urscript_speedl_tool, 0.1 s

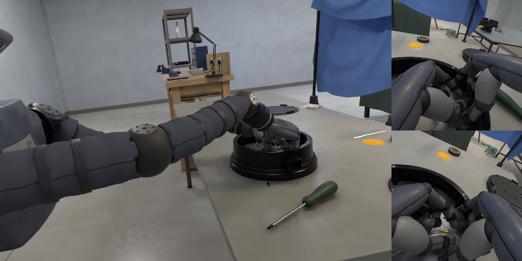R 230 304 751, 10 95 28, 99 -11 4, 59, tips 15 -5 124, 15 94 127, 6 44 74, -10 40 67, -22 39 60. L 217 294 759, 31 58 -76, -95 19 -24, 1, tips 15 -35 124, 16 -59 125, 6 -44 74, -10 -40 66, -22 -39 59. Camera 368, -3 27 96, 99 11 0

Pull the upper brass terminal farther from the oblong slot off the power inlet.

speedl(in_tool([-0.024, -0.018, 0.074, 0.13, 0.14, 0.05]), a=5) # right
rq_move(97) # right
set_thumb([0.000, 0.000, 0.000]) # right
set_index([0.000, 0.000, 0.000]) # right
set_middle([0.000, 0.000, 0.000]) # right
set_ring([0.000, 0.000, 0.000]) # right
set_little([0.000, 0.000, 0.000]) # right
speedl(in_tool([0.000, 0.000, -0.001, 0.00, 0.00, 0.00]), a=5) # left
rq_move(252) # left
set_thumb([0.000, 0.000, 0.000]) # left
set_index([0.000, 0.000, 0.000]) # left
set_middle([0.000, 0.000, 0.000]) # left
set_ring([0.000, 0.000, 0.000]) # left
set_little([0.000, 0.000, 0.000]) # left
